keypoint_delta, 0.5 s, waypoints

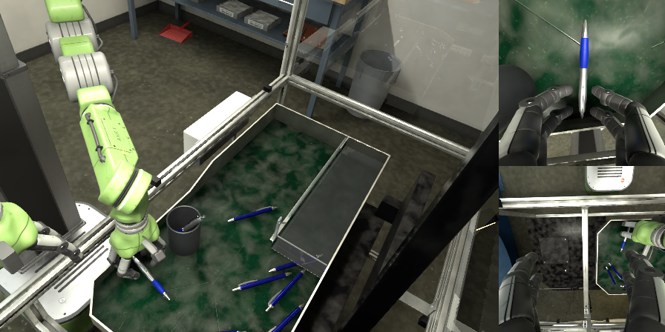R -250 485 225, 0 100 0, 54 0 84, 126, tips 18 -74 147, 18 74 147, -18 74 147, -18 -74 147. L -160 743 416, 0 100 0, -70 0 -71, 28, tips 18 22 147, 18 -22 147, -18 -22 147, -18 22 146. Camera 1593, 8 71 70, 99 -11 0

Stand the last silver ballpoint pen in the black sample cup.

R500500500500500500500500500 L500500500508500509491500492t500493500i500507500m500507500r500494500
